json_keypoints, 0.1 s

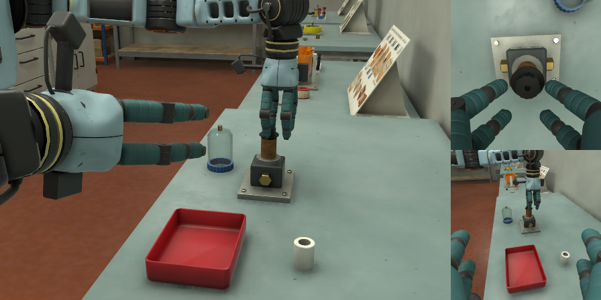R 573 -168 263, -2 97 -24, 100 2 -1, 112, tips 19 -66 131, 19 66 131, -19 66 131, -19 -66 131. L 594 278 128, 0 0 -100, -13 99 0, 37, tips 18 27 131, 19 -26 131, -19 -24 131, -19 24 130. Base. Camera 834 -560 410, -36 86 -35, 92 38 0
{"right": {"points": [575.5, -284.4, 291.9, 506.8, -169.4, 263.9, 638.5, -166.3, 262.9], "thumb": [18.6, -65.9, 131.2], "index": [18.6, 65.7, 131.2], "middle": [-18.6, 65.7, 131.2], "ring": [-18.6, -65.7, 131.2]}, "left": {"points": [594.5, 278.3, 247.6, 590.4, 306.6, 127.5, 598.1, 249.7, 127.6], "thumb": [18.2, 27.2, 130.8], "index": [18.6, -26.5, 131.1], "middle": [-18.6, -23.7, 130.6], "ring": [-18.6, 23.6, 130.5]}, "base": [0.0, 0.0, 0.000]}

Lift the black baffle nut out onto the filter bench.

{"right": {"points": [575.4, -284.4, 292.1, 506.7, -169.4, 264.1, 638.3, -166.4, 262.9]}, "left": {"points": [592.8, 267.9, 247.9, 605.2, 293.4, 127.9, 579.5, 242.5, 128.0], "thumb": [18.3, 26.3, 130.8], "index": [18.6, -26.7, 131.0], "middle": [-18.6, -26.1, 131.1], "ring": [-18.6, 25.4, 130.9]}}
